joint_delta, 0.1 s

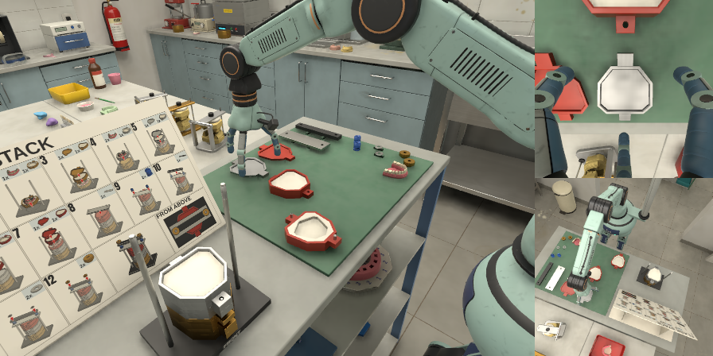R joints -5 46 62 -1 64 -55, 626 55 51, 0 0 -100, 50 87 0, 136, tips 0 -76 146, 66 38 147, -66 38 147. Torso joints 280. Base. Camera 49 588 476, 59 -61 -53, -74 -67 -5

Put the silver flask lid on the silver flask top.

R500511499500490500500t500500500i501500500m500500500 B500500500
